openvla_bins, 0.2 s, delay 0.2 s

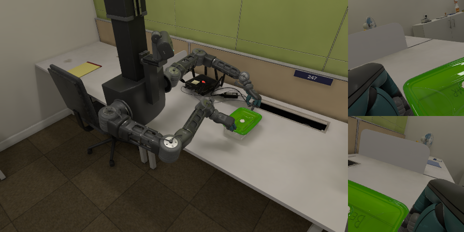R 335 71 1307, 45 60 66, 75 14 -64, 0, tips 21 44 80, 18 46 124, 6 43 74, -10 41 66. L 504 -39 1460, -9 97 23, -64 -24 73, 0, tips 21 -44 80, 17 -48 125, 6 -43 75, -10 -40 66. Base. Camera 955, -4 -79 -61

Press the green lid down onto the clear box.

128 126 126 128 128 128 0 128 128 128 128 129 128 128 128 128 128 128 128 128 126 126 128 128 128 0 128 128 128 128 128 128 128 128 128 128 128 128 128 128 128
